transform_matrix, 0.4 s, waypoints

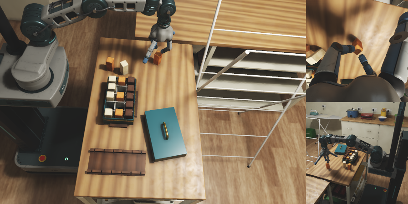R 612 229 110, 0 0 -100, 81 -58 0, 22, tips 0 -21 158, 124 0 138, 0 20 157, -124 0 138. Base. Camera 492 -594 1011, 9 49 -87, 100 0 10
matrix: 0.583 0.813 0.002 0.612 0.813 -0.583 0.002 0.229 0.003 0.001 -1.000 0.110; gripper: 0.022; thumb: 0.000 -0.021 0.158; index: 0.124 0.000 0.138; middle: 0.000 0.020 0.157; ring: -0.124 0.000 0.138
base: 0.000 0.000 0.000

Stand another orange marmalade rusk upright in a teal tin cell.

matrix: 0.569 0.823 -0.005 0.612 0.823 -0.569 -0.004 0.224 -0.006 -0.002 -1.000 0.096; thumb: 0.000 -0.020 0.157; middle: 0.000 0.021 0.158; ring: -0.123 0.000 0.138
